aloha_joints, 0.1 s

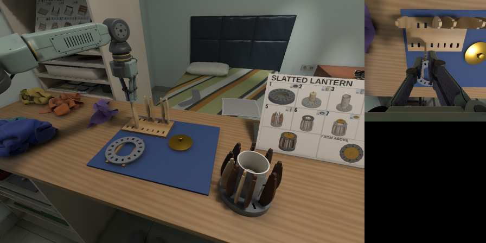R joints -41 110 90 76 70 95 -30, 813 14 961, 0 0 -100, -10 -99 0, 12. Torso joints 619. Base. Camera 232 -313 1265, 81 16 -57, 17 -98 -2
[-0.719, 1.926, 1.563, 1.324, 1.227, 1.663, -0.519, 0.10, 0.619, 0.000, 0.000, 0.000]

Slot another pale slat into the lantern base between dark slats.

[-0.721, 1.923, 1.565, 1.333, 1.232, 1.656, -0.521, 0.10, 0.619, 0.000, 0.000, 0.000]
